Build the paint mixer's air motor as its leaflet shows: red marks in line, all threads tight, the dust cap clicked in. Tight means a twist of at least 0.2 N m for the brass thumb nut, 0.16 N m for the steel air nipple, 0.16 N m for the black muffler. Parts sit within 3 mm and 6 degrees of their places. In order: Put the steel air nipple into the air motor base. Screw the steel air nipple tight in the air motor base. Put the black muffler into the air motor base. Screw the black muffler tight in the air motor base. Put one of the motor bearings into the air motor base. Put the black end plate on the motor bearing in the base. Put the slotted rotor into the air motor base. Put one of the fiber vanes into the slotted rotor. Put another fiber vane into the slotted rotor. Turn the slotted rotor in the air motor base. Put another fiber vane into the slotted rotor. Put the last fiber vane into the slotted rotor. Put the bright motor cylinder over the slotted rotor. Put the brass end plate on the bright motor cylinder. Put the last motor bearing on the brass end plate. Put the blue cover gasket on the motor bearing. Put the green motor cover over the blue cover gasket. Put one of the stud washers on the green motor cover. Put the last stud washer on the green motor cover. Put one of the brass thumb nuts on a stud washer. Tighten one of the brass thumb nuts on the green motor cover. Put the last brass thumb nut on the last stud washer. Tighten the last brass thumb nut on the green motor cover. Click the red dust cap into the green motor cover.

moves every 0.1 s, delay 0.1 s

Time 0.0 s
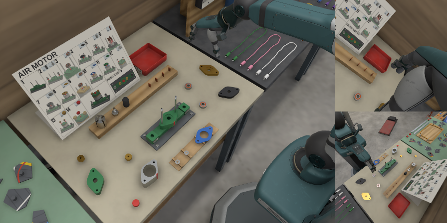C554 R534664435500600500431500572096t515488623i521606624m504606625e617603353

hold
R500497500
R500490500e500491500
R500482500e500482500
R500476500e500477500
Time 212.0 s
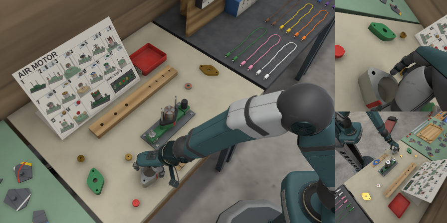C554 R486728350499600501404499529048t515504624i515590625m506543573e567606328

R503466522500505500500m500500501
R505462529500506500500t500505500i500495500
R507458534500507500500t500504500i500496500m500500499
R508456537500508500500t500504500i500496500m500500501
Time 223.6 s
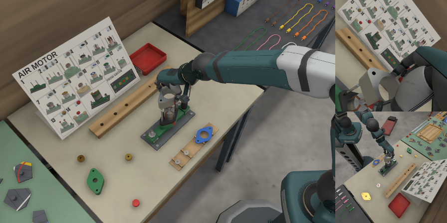C554 R503688402500600506420496560034t515513625i514579625m506545563e589597333

hold
hold
R500499499500501501500
R500500498
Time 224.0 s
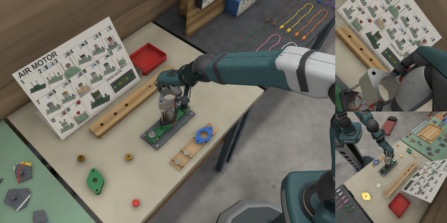C554 R503689402500600506420496560034t515513625i514579625m506545563e589597334

R500503498
R500505498
R500506499500500500500
R500504500
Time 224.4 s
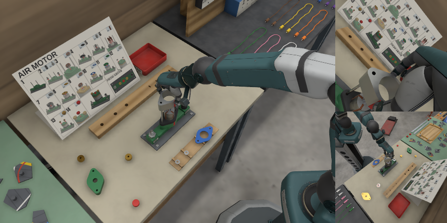C554 R503690401499600506420495560034t515513625i514579625m506545563e588597334

R500502500
R500500500
hold
hold
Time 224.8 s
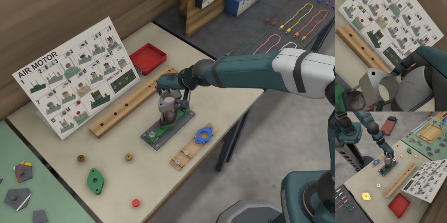C554 R503692401499600506420495560034t514513625i514579625m506545563e588597334

R500500498
R501503497499500500500
R501504498
R500503499
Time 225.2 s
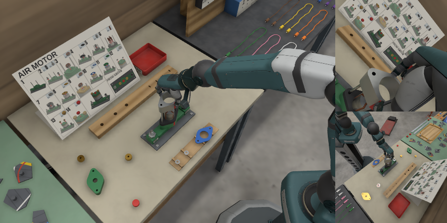C554 R503693401498600506420495560033t513513625i514579625m506545563e588597334

R500502499
R501502498500500500500
R501502499
R501503499
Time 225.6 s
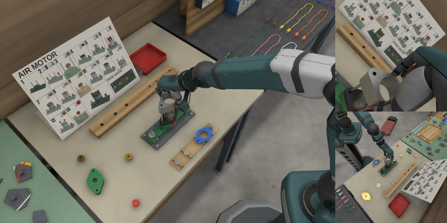C554 R503694401498600506421495561033t513513625i514579625m506545563e587598335

R501503499
R501503499
R501503499t504527495i504472494
R501502499
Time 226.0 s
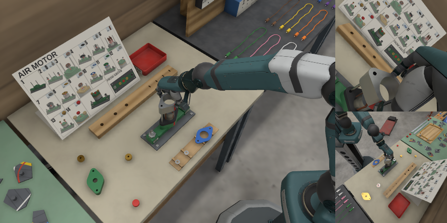C554 R503696402498600506421495561033t513513625i514579625m506545563e587598335

R501501499
hold
hold
hold
R499502499498501498500
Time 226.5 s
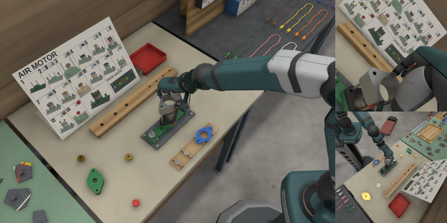C554 R503697402499600506421495561033t514513625i515579626m506545563e586598336

R498506500496501497500
R497512500
R497516500
R498519498
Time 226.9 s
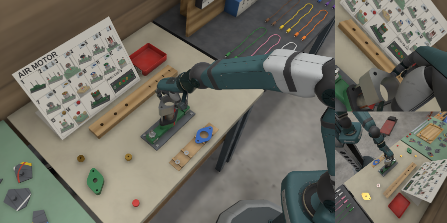C554 R503699402501600502421499562033t513513625i514579626m506545563e584600338

R498521498
R498521498t506528494i504473494
R499519498
R498514498
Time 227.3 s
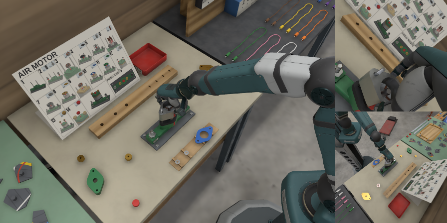C554 R503708402501600502421500562034t512513625i514578626m506545563e581602340

R498510498
R498505498
R499502498
hold
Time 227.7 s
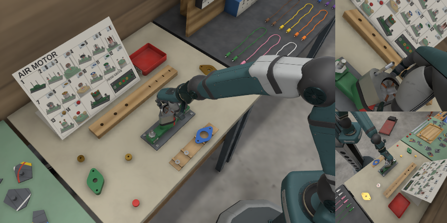C554 R503712402501600502421499562034t513512624i515578626m506545563e579604342

hold
R499502498t505521497i502480496
Rt502507499i501493499
Rt500499500i500501500
Rt500497500i500503500
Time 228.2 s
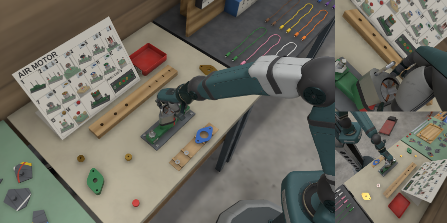C554 R503712402501600503421499561035t512511624i515579625m506545563e579604342

Rt501496500i500505500
Rt502491500i500512500m500499505
Rt502493500i500509500m500498507
Rt502497500i500505500m500498508
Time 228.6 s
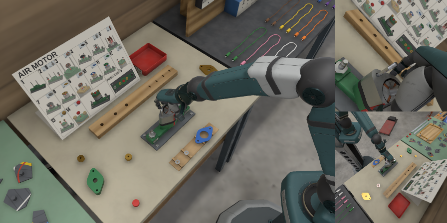C554 R502713401501600502421499561048t513503624i515589626m506543567e579604342

R501498500m500500506
R502489502499501500500m500501504
R505480506499504501500
R512476518497510503500m500500502
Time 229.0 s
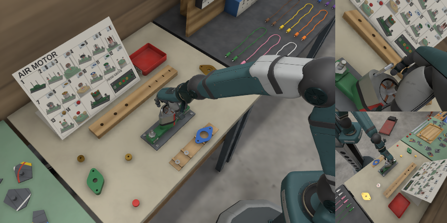C554 R503710402501600502422500562048t515504624i515590626m506543573e579603342

R521480531495517505500m500500501
R527492541494522507500
R531505544494524509500t500499500i500501500
R533512547494525509500
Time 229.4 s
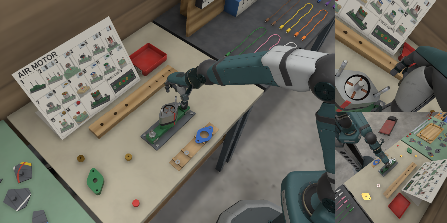C554 R511704414493600496440499580048t515504624i515590626m506543574e584601342

R534514549495525510500
R533515549496525511500
R533516547497524512500t500499500i500501500
R533517545498524513500
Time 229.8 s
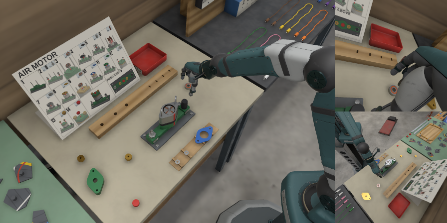C554 R523710433476597494472499596049t515503624i515590626m506543574e586605351

R533517544499524514500
R533518544500523515500
R533519545501523515500t500499500i500501500
R534520544503522516500
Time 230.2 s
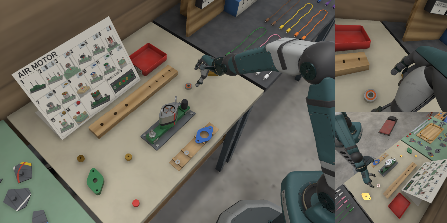C554 R534716451457590503505499600050t515502624i515591626m506543574e588610361

R533520543505521517500
R531519540506520518500
R528517537507518519500
R523515529507514516500
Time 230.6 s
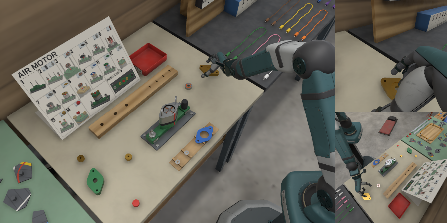C554 R546723469440576523534498594051t515502624i515592626m506543574e591619372

R517515520506510512500
R510516511504506507500
R506516505502503504500
R502511502
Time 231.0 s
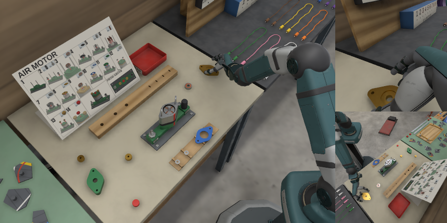C554 R551729476433565536545498589051t515502624i515592626m506543574e592628380

R501504501501500500500
hold
hold
R500509499
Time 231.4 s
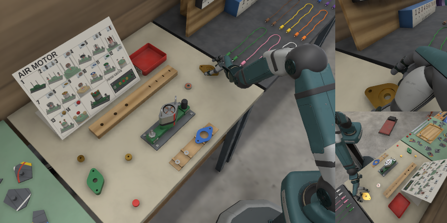C554 R552731477432564537546498589051t515502624i515592626m506543574e592630381

R500516499
R499514499
R499506500t500506500i500497500
Rt499506500
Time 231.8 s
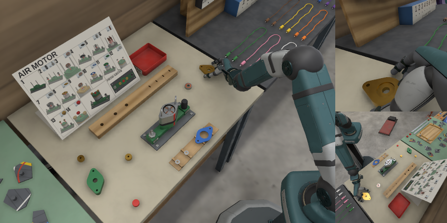C554 R551736477432564536546498589051t516502624i515592626m506543574e591633383

Rt499506500i501497500
Rt498506500i500496500
Rt498506500
Ri500496500
Rt498505500i500496500
Rt498505500i500496500
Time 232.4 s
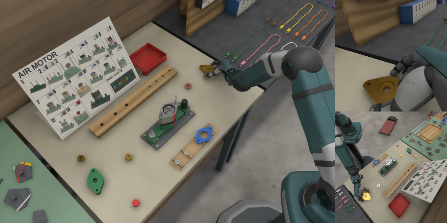C554 R551736477432564536546498589041t517508624i515586626m506543574e591633383

R501501500500500499500i500496500
R500500501497496492500t498500500i500496500
R499499502493492485500i500496500
R498499502492489480500t497499500i500496500
R498499502492486479500i500495500
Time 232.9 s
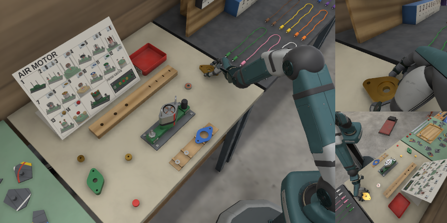C554 R551736477437572530541497591037t518510624i515581626m506543574e591632382

R497499501493484479500
R497500501494483479500t496504500i500497500
R497500501496482480500t497509500i501493499m500500498
R498500501498481481500t497514499i501488498m500500497
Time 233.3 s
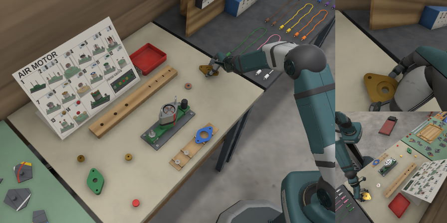C554 R551735477457590511520498598037t519510624i515579626m506543574e591630381

R497501501500480481500m500500497
R497502501501479482500t496515498i501487498m500500497
R497502501502479483500m500500497
R498502500503478484500i502486498m500500497
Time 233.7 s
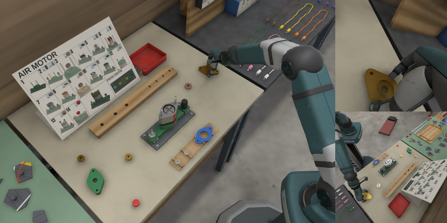C554 R551735477480598500492498600034t520512624i515578625m506544571e590632382

R498502499504479485500t495514499m500500497
R497502499505481487500
R498502499504488492500i501486498m500500497
hold
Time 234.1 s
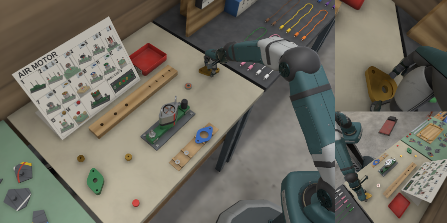C554 R551735477501600502464498593034t518512624i515578625m506544567e588633382

Rm500500497
hold
Rt498510499i501490499
Rt499503500i500497500m500500501
Rt500499500i500501500
Rt500497500i500503500
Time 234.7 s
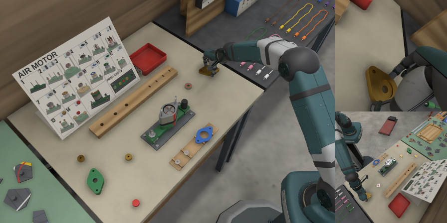C554 R550735477504600504460498592035t518512624i515580625m506544565e588633382

Rt500494500i500505500
Rt498486500i500514500m500500504
R500502500500500500500t497485500i500512500m500500506
Rt496485499i500507500m500500506
R501502500500501501500t497491499m500500505
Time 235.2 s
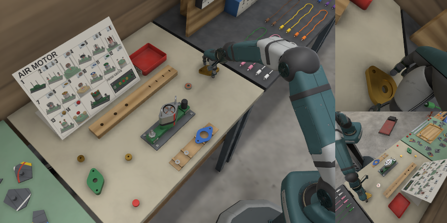C554 R550735477504600503460498592051t517502625i515592626m506543568e588633382

R502501499499507505500t497495499m500500504
R502500499497514510500t498498499
R502500499497518513500t500503500
R502500500497517513500t501507501i500496500
